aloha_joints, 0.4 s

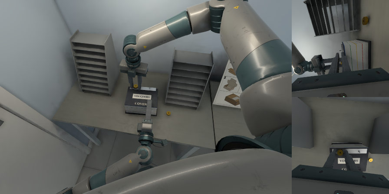R joints 93 26 -116 100 -92 65 -74, 589 -118 120, 0 0 -100, -54 -84 0, 35. L joints 11 9 -78 105 -73 -56 -9, 464 -157 110, 92 -40 1, 1 -1 -100, 10. Torso joints 740. Base. Camera 122 -23 713, 53 -18 -83, -31 -95 0
[0.185, 0.164, -1.356, 1.830, -1.275, -0.975, -0.154, 0.08, 1.622, 0.456, -2.021, 1.743, -1.601, 1.141, -1.291, 0.27, 0.740, 0.000, 0.000, 0.000]

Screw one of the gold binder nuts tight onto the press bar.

[0.183, 0.165, -1.356, 1.828, -1.266, -0.975, -0.158, 0.09, 1.622, 0.456, -2.020, 1.740, -1.598, 1.142, -1.473, 0.27, 0.739, 0.000, 0.000, 0.000]
